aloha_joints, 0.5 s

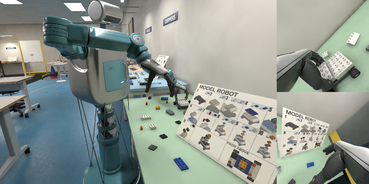R joints 111 46 -108 110 -118 65 -108, 543 -198 280, 0 0 -100, 100 0 0, 96, tips 15 -12 123, 21 106 124, 4 106 125. L joints 14 53 -29 111 13 -79 78, 442 392 61, 0 1 -100, -77 -64 -1, 57, tips 15 -11 124, 23 -83 125, 5 -83 125. Torso joints 331. Base. Camera 827 -773 458, -54 80 -27, 83 55 -4
[0.249, 0.932, -0.514, 1.939, 0.231, -1.373, 1.364, 0.59, 0.015, -0.011, 0.124, 0.023, -0.083, 0.125, 0.005, -0.083, 0.125, 1.933, 0.809, -1.880, 1.914, -2.066, 1.133, -1.880, 1.00, 0.015, -0.012, 0.123, 0.021, 0.106, 0.124, 0.004, 0.106, 0.125, 0.331, 0.000, 0.000, 0.000]

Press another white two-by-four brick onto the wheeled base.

[0.247, 0.910, -0.529, 1.893, 0.213, -1.336, 1.355, 0.44, 0.018, -0.055, 0.111, 0.022, -0.060, 0.121, 0.005, -0.059, 0.119, 1.933, 0.805, -1.880, 1.910, -2.065, 1.133, -1.881, 1.00, 0.015, -0.012, 0.123, 0.021, 0.106, 0.124, 0.004, 0.106, 0.125, 0.331, 0.000, 0.000, 0.000]
